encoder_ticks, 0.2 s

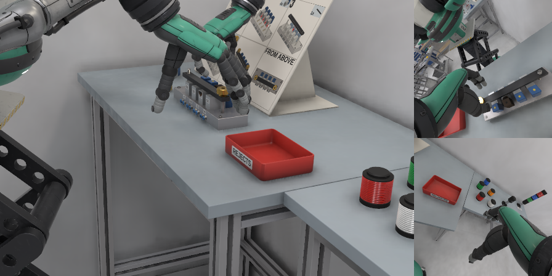R joints 86 73 -66 142 -115 80 -121, 410 -170 187, 0 0 -100, 99 17 0, 96, tips 15 -12 123, 21 106 124, 4 106 125, -13 107 122, -28 104 102. L joints 93 57 -86 84 119 -110 -120, 444 294 116, 0 0 -100, 88 47 -1, 41, tips 14 -19 124, 24 -74 125, 6 -75 125, -10 -40 66, -21 -39 60. Torso joints 219. Camera 410 -1021 466, 1 93 -36, 100 -1 2
3024,2881,1297,3665,742,2961,670,96,15,-12,123,21,106,124,4,106,125,-13,107,122,-28,104,102,3109,2698,1068,3001,3398,802,680,41,14,-19,124,24,-74,125,6,-75,125,-10,-40,66,-21,-39,60,219

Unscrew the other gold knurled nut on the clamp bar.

3026,2881,1300,3665,745,2962,670,96,15,-12,123,21,106,124,4,106,125,-13,107,122,-28,104,102,3126,2653,1047,2989,3371,771,601,41,15,-19,124,24,-74,125,6,-75,125,-10,-40,65,-22,-39,59,217
